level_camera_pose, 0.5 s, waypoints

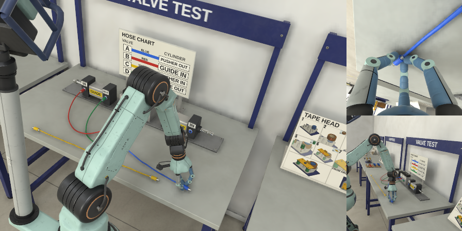R 157 1015 858, 26 95 -14, 40 2 92, 9, tips 0 -22 149, 5 4 145, -7 4 145. Base. Camera 1032, 6 60 80, 99 -11 0
R539754465526595486540502592009t500500500i500500500m500500500 B500500500

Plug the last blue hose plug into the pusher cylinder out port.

R539754465526595486540502592000t500532486i495492495m512491492
